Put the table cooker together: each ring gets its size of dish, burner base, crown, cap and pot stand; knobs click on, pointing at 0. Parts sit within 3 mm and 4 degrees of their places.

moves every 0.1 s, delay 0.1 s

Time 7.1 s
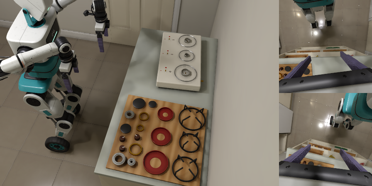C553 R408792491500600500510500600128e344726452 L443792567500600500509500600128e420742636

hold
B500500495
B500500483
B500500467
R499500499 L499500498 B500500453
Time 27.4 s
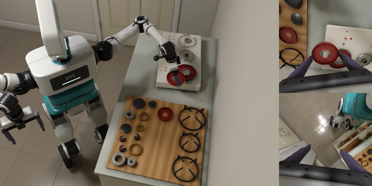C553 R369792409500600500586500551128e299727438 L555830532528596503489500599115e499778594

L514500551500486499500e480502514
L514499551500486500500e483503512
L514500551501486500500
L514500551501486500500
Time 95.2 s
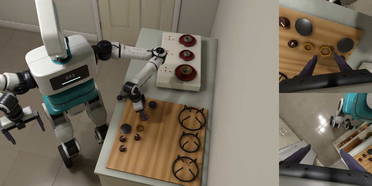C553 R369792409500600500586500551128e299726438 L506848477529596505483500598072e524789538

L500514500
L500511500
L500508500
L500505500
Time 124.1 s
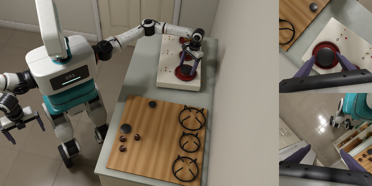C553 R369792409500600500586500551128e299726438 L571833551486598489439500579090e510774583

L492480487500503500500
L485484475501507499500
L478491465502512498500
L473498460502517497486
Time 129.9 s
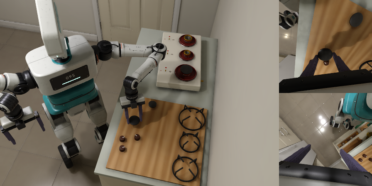C553 R369792409500600500586500551128e299727438 L494843462508596472596500528063e524785547

L545489530501485499500
L544490532501484499500
L543490533500483499500
L542489535500483500500
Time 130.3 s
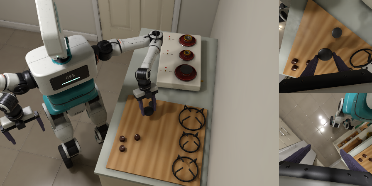C553 R369792409500600500586500551128e299727438 L514838476515596475587500549063e519779566

L541489536500483500500
L540489537501482500500
L537490538501481500500e485495523
L535490538500481499500e485499520
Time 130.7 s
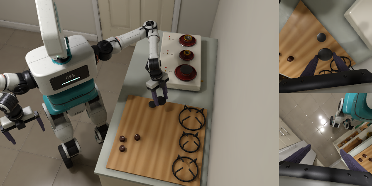C553 R369792409500600500586500551128e299727438 L532834491520596479571500570063e512774580

L534490538500482499500e485497518
L532490539501482500500
L530490539501481500500
L528490539500481499500
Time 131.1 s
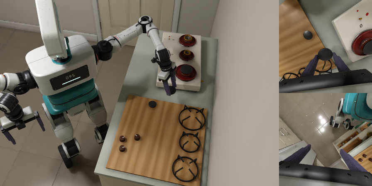C553 R369792409500600500586500551128e299727438 L547829509525596486548500588063e505773589

L526490540500482499500
L525490541500482500500
L524492541501481500500e492501508
L523494542501481499500
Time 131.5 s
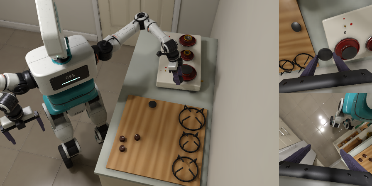C553 R369792409500600500586500551128e299727438 L559825526528596493522501598063e500771594

L521496543501482499500
L520498545500482500500
L519499546500481500500
L517500548501481499500
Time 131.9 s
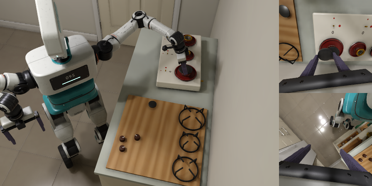C553 R369792409500600500586500551128e299726438 L568823543529596501497500600063e496770597

L516500549501482499500e495500504
L515499550500482500500e495503504
L513500553500482500500
L512501554501482499500
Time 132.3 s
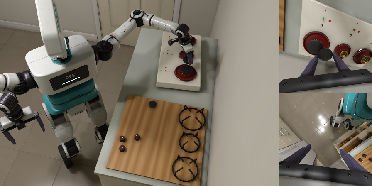C553 R369792409500600500586500551128e299726438 L576823567527596510465500594063e494770598

L510501554501483499500
L508501554500484500500
L507501555500484500500e501501499
L506501555501485499500e504502498
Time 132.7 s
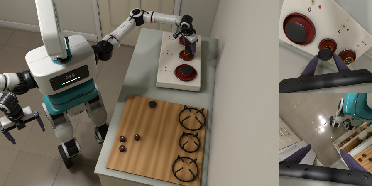C553 R369792409500600500586500551128e299726438 L581824591523596516442500581063e493768599

L504501554501486499500e505501497
L502501553501487500500e508501494
L501502547501490500500
L501504539501493499500
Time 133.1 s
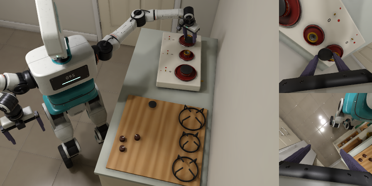C553 R369792409500600500586500551128e299727438 L583825616519596521425500566063e495769597

L501508526
L500512514501499500500
L501508505
hold
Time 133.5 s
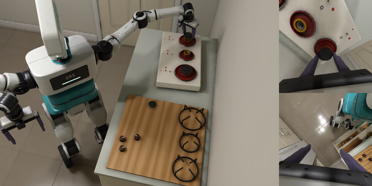C553 R369792409500600500586500551128e299727438 L583829629518596523421500561063e498771595

hold
hold
L500504501
L500507502
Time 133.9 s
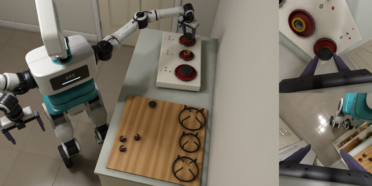C553 R369792409500600500586500551128e299727438 L583830629518596523421500561063e498771595

L500506501
L500504500
L500503500
L500503500
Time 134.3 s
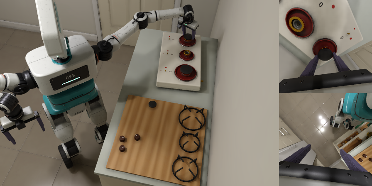C553 R369792409500600500586500551128e299727438 L583832629518596523421500561063e498772595

L500502500
L500502499
hold
hold
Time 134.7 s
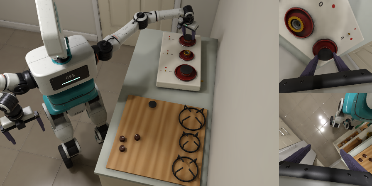C553 R369792409500600500586500551128e299727438 L583833629518596523421500561063e498772595

hold
L500500501500500500514
L500500501500500500513
hold
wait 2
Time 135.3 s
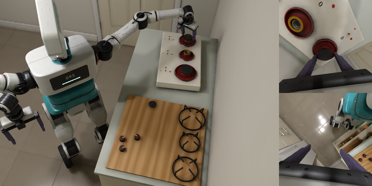C553 R369792409500600500586500551128e299727438 L583833629518596523421500561076e498772595

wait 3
L500491499
L499481496
L493480486500502500500
L487484474499505501500e482496514
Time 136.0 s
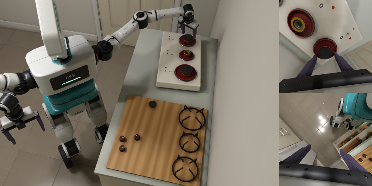C553 R369792409500600500586500551128e299727438 L583829628518596523421500561076e498770595

L481492463499509501500e477499518
L478500455498512502486e474500517
L475504451497515503500e477500514
L475504450497516503500e481502511
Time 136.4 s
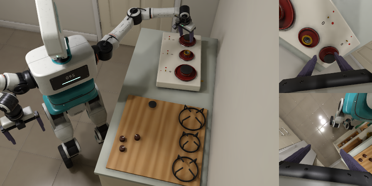C553 R369792409500600500586500551128e299727438 L575825613519596520429500571076e488769603

L475505451497517503500e483503509
L475506451497518504500e488502506
L476505451497518504500e492503504
L476505451497518504500e496502502
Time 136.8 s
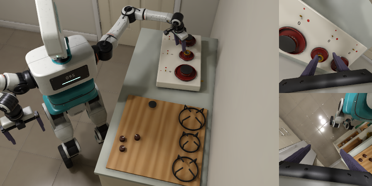C553 R369792409500600500586500551128e299726438 L566826595520597513447499585062e480769607

L477505453498518505500e501504500
L477505454498518505500
L478506454498518504500
L478506455499518504500
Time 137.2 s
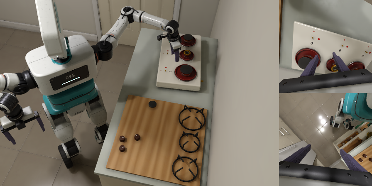C553 R369792409500600500586500551128e299726438 L554829571517598505475499597062e479771607

L478506455499518504500
L477506455499518504500e514503493
L477507455499518504500e517504491
L477507454500518504500e522505488
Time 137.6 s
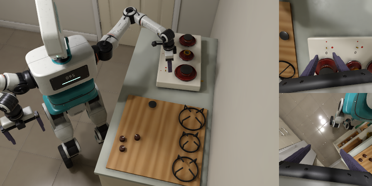C553 R369792409500600500586500551128e299727438 L544831552512599501502499600062e484771605

L477507453500518504500
L477507452500517504500
L476508453500516504500
L477509453501516504500
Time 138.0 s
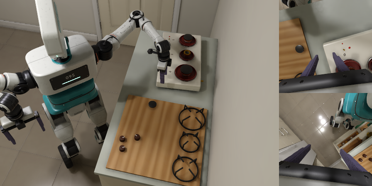C553 R369792409500600500586500551128e299726438 L534834531506600499529499596062e495772598

L477514455501515503500
L478519457500513502500
L481520462500511502500
L485518468500508502500
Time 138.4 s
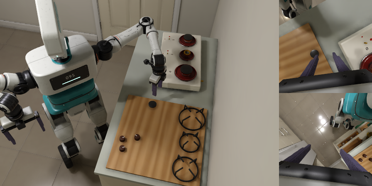C553 R369792409500600500586500551128e299726438 L523840511502600500550499587062e508774585

L489514476500505501500
L492509484
L495504492
L498501497
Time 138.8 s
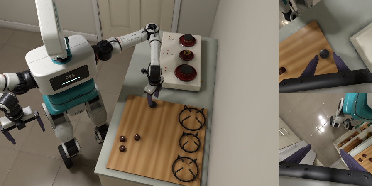C553 R369792409500600500586500551128e299726438 L518847500500600501557499582062e515777575

hold
hold
L501507500
L502514500
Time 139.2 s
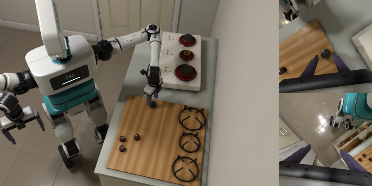C553 R369792409500600500586500551128e299726438 L517847499500600500557500582062e516777574

L501516500
L501515500
L500511500
L500508500
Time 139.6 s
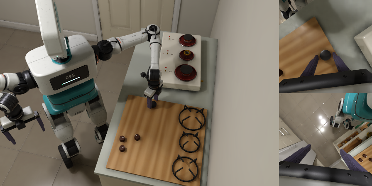C553 R369792409500600500586500551128e299726438 L518854499500600500557500582062e516778573

L500505500
L500502500
hold
L500500500500500500480
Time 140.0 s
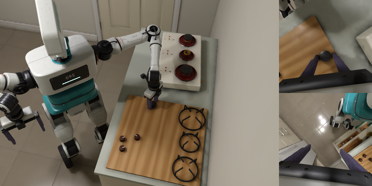C553 R369792409500600500586500551128e299726438 L518856499500600500557500582062e516778573

hold
hold
hold
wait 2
L500490500500500500492
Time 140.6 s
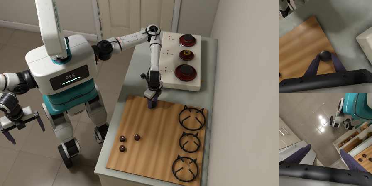C553 R369792409500600500586500551128e299726438 L518856499500600500557500582049e516778573

L501480503
L507475511500498500500
L513473521500495500500
L520475531500490500500e483495526
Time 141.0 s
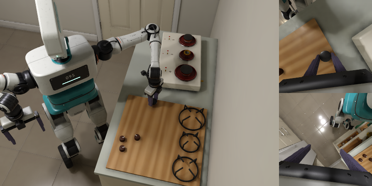C553 R369792409500600500586500551128e299726438 L518850500500600500557500582049e515776576

L524477538500485500500
L525480539501483500500
L524482538501482500500
L523484536501482500500
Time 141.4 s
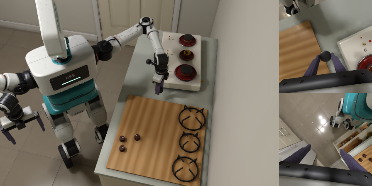C553 R369792409500600500586500551128e299727438 L529838516500600500538500592049e506774588

L522486535500482500500e485498514
L521487534500482500500e487502512
L521488533501482500500e489500510
L520489532501482500500
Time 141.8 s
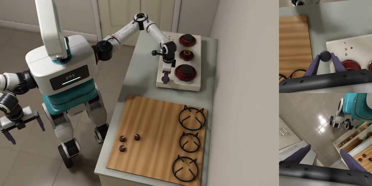C553 R369792409500600500586500551128e299726438 L539832532500600499511501599049e498773595

L520489532501481499500
L520489532501481499500
L521489532500482500500
L521492532500482500500
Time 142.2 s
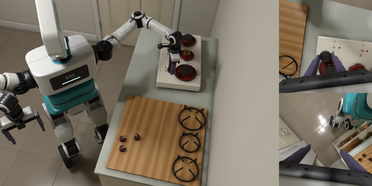C553 R369792409500600500586500551128e299726438 L548827546500600500482500598049e495771598

L520495532501482499500e497500502
L520497532501482499500e499503501
L521499533500482499500
L523501535500482500500
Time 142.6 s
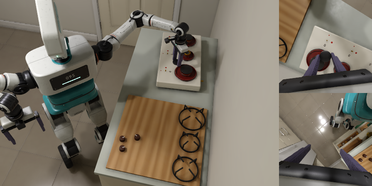C553 R369792409500600500586500551128e299726438 L557824561500600500456500590049e494771599

L523502536501482500500
L524502537501482499500
L525502539501483499500
L524504537501485499500
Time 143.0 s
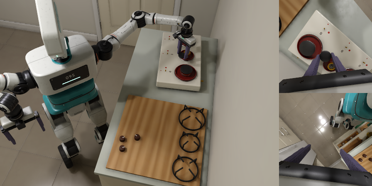C553 R369792409500600500586500551128e299726438 L566825574499600499435500576049e496770597

L521507531501489499500
L515510522501494499500
L508512512
L503508504
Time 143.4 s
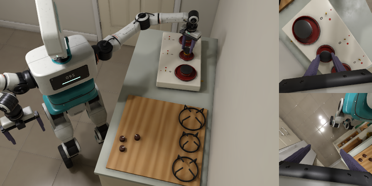C553 R369792409500600500586500551128e299726438 L576828590499600499421500561049e502771592

L501503501
hold
hold
L501503499e502504499
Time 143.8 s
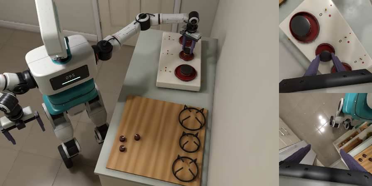C553 R369792409500600500586500551128e299726438 L577831592500600500421500561049e502771592

L501506498
L500505498
L500503499
L500503500
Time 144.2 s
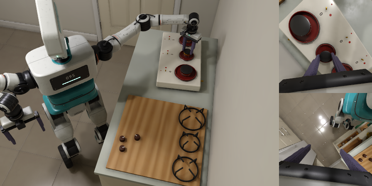C553 R369792409500600500586500551128e299727438 L577832591500600500421500561049e502772592

L500504500
L500503500
hold
hold
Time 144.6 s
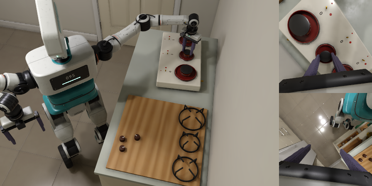C553 R369792409500600500586500551128e299727438 L577834591500600500421500561049e502772592

L500501500500500500515
L500501500500500500513
hold
hold
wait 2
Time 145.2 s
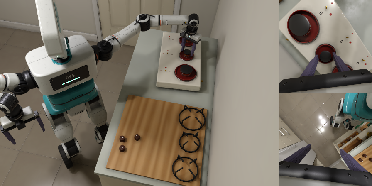C553 R369792409500600500586500551128e299727438 L577834591500600500421500561062e502772592

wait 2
L500490499
L500481496
L499480485500501500500
L498483472
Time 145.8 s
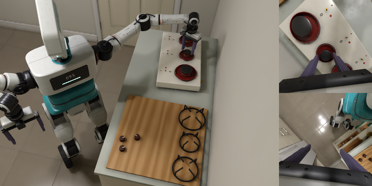C553 R369792409500600500586500551128e299727438 L577831591500600500421500561062e502772591

L498490460500502500500
L497497452500504500460
L497500449500504500500e509505492
L497499448500504501500e511508488
